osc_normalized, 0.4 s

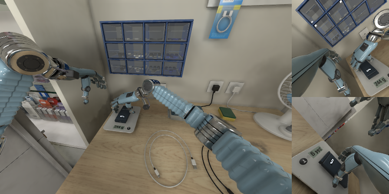R 593 207 50, 20 -1 -98, 0 100 -1, 90, tips 16 36 127, 25 142 128, 7 143 127, -12 144 122, -27 146 106. L 514 299 214, 0 0 -100, -100 0 0, 108, tips 16 -23 126, 25 -155 127, 6 -155 127, -11 -156 122, -28 -156 103. Camera 164 14 433, 84 13 -53, 15 -99 0

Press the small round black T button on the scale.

[-0.053, -0.087, 0.132, -0.084, 0.060, -0.007, -0.66, 0.000, 0.000, 0.000, -0.006, -0.002, -0.001, 0.000, 0.000, 0.000, 0.000, 0.000, 0.000, 0.000, 0.000, 0.000, 0.000, -0.001, 0.000, 0.000, 0.000, 0.000, -1.00, 0.000, 0.000, 0.000, 0.000, 0.000, 0.000, 0.000, 0.000, 0.000, 0.000, 0.000, 0.000, 0.000, 0.000, 0.000]
